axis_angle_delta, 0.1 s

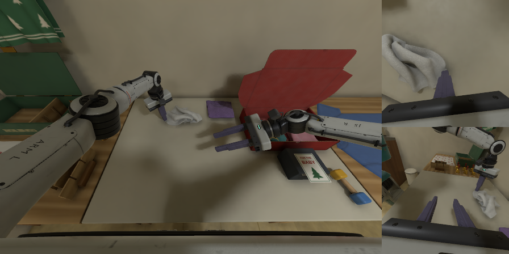R 422 -106 132, 1 88 -47, 100 -1 0, 51. L 664 153 18, 9 -4 -100, -60 79 -9, 0. Base. Head 0 50. Camera 147 0 551, 64 0 -77, 0 -100 0

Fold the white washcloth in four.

right position: 0.0 0.0 0.0; rotation: -0.85 0.51 0.12 0.1
left position: 0.0 0.3 -0.3
base: 0.0 0.0 0.0
head: 0.0 -0.1
